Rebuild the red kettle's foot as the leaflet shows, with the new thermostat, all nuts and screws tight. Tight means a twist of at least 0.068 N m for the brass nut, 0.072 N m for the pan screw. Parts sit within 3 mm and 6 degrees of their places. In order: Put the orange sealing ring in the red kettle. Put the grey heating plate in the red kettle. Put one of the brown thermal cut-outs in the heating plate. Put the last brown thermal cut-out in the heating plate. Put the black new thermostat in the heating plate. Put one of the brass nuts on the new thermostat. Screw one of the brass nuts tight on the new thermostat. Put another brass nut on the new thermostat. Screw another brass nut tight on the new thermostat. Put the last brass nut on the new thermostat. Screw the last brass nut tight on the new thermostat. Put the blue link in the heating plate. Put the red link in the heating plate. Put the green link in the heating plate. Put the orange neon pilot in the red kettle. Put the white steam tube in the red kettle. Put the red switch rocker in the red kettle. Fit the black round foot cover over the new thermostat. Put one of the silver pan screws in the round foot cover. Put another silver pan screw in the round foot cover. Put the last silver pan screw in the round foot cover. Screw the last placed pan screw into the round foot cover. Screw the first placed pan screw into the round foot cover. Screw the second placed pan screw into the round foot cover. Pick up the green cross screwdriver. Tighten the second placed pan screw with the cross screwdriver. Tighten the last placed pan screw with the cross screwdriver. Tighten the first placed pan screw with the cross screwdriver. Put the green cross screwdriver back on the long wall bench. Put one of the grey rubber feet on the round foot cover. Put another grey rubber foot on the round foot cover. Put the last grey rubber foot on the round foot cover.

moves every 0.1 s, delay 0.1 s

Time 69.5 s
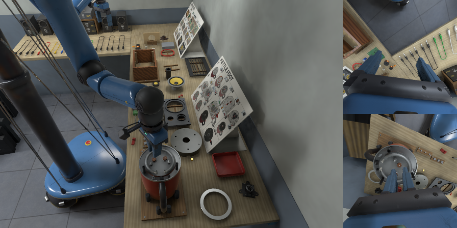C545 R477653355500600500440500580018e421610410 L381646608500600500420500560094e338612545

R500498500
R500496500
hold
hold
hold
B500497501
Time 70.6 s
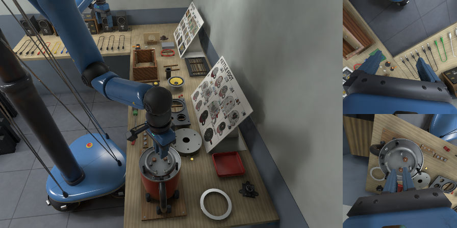C545 R484652352500600500438500578018e426610406 L382646603500600500419500559094e341612540

B496457516
B496454518
B496454518
B497455517
B496456517
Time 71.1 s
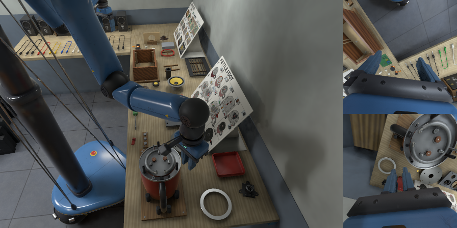C545 R508652342500600500433500574018e445610393 L390646586500600500415500553094e351612521

B496460515
B497466513
B498473511
B498480508
B499488504
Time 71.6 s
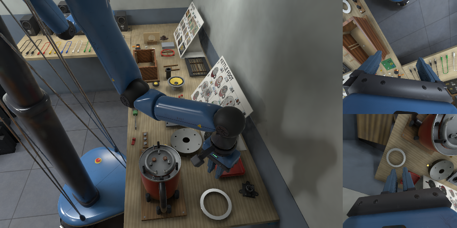C545 R526653336500600500429500571018e462610383 L396646573500600500413500549094e361612506

hold
hold
hold
hold
hold
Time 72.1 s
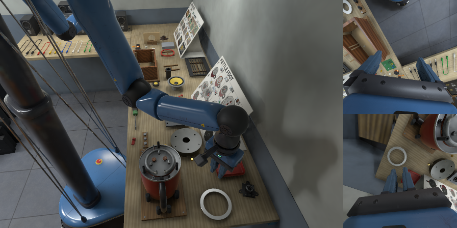C545 R527652336500600500429500570018e464610381 L396646573500600500412500548094e363612504

hold
R519496505500499500524
R536491511500498500500
R543489514500498500500
R543490514500498500500
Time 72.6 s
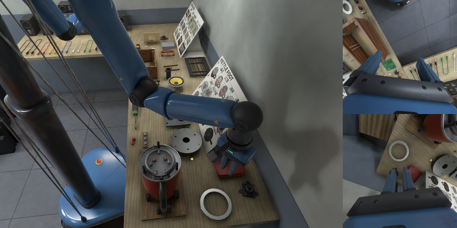C545 R538650338500600500428500569022e470607380 L396646572500600500412500548094e363612504

R543490514500498500500
R542490513500498499500
R542490512500498499500
R541491512500498500500
R534497511500498500500
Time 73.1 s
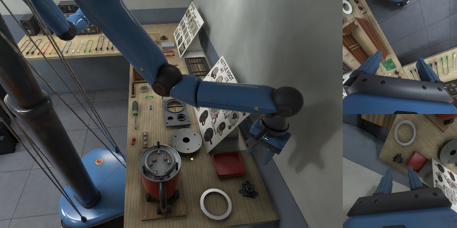C545 R562645346500600500425500566042e487595379 L396646572500600500412500548094e363612504

R525503508500498499500
R513504504
hold
hold
hold
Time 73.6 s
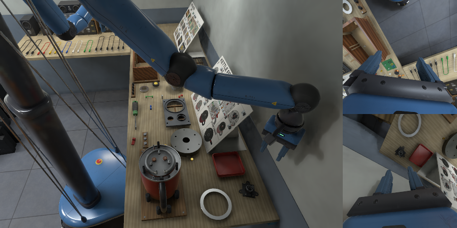C545 R571645349500600500424500565042e497586378 L396646572500600500412500548094e363612504

hold
hold
R500500501
hold
hold
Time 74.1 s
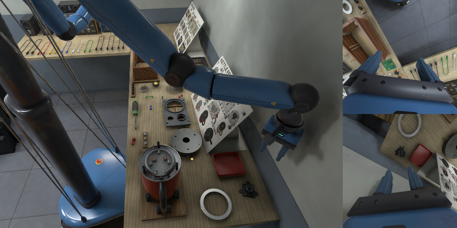C545 R571646349500600500424500565042e496586379 L396646572500600500412500548094e363612504

R499499500
hold
hold
R500502500 L500502500
R500507500e501506500 L500507500e500507500
R500512500e501513500 L500513500e500514500
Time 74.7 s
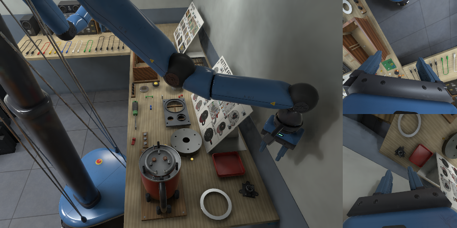C545 R571646349500600500424500565042e496587379 L396647572500600500412500548094e363612504

R500517500e500518500 L500517500e500519500
R500520500e500519500 L500520500e500520500
R500524500e500519500 L500524500e499520499
R500523500e501519500 L500522500e500520499
R500521500e500519500 L500521500e500520500
